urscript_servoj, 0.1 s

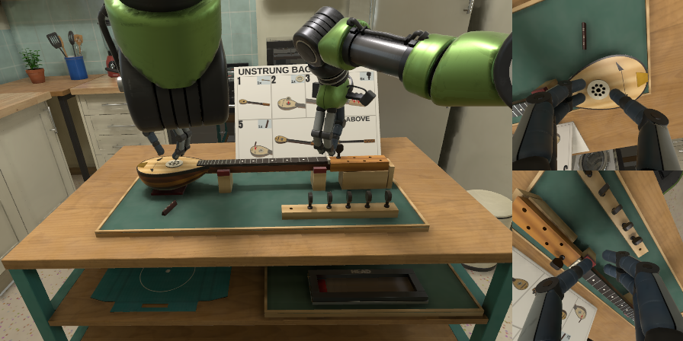R joints -35 22 77 -36 -83 -111, 562 40 1021, -2 2 -100, -83 56 2, 14, tips 0 -16 146, 12 15 146, -12 16 147. L joints 14 20 77 -33 -74 -122, 598 411 1005, 0 0 -100, 35 94 0, 34, tips 0 26 145, 12 -25 146, -12 -25 147. Torso joints 829. Base. Camera -102 162 1289, 90 6 -44, 4 -100 -5
servoj([-0.6101, 0.3765, 1.3360, -0.6287, -1.4553, -1.9411]) # right
rq_move(226) # right
set_thumb([0.000, -0.016, 0.146]) # right
set_index([0.012, 0.015, 0.146]) # right
set_middle([-0.012, 0.016, 0.147]) # right
servoj([0.2450, 0.3422, 1.3392, -0.5825, -1.2865, -2.1241]) # left
rq_move(186) # left
set_thumb([0.000, 0.026, 0.145]) # left
set_index([0.012, -0.025, 0.146]) # left
set_middle([-0.012, -0.025, 0.147]) # left
set_torso([0.829])
set_base([0.000, 0.000, 0.0000])

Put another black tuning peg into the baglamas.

servoj([-0.6478, 0.4003, 1.2815, -0.6628, -1.5653, -1.7594]) # right
rq_move(225) # right
rq_move(187) # left
set_base([0.000, 0.000, -0.0002])
